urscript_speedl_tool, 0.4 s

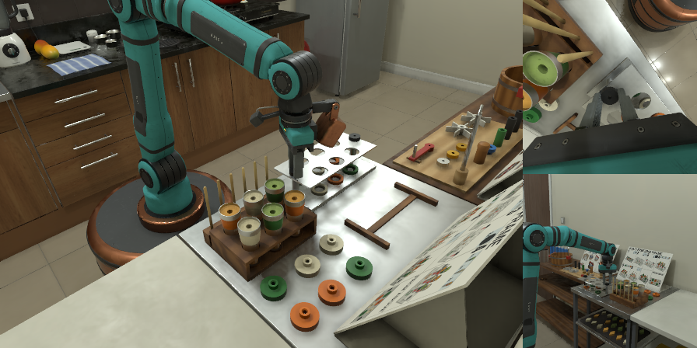R 54 481 721, 0 100 0, -22 0 98, 29. Camera 570, -3 56 83, 100 5 0

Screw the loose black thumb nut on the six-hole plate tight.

speedl(in_tool([0.001, -0.001, 0.000, -0.01, 0.00, 2.06]), a=5)
rq_move(255)
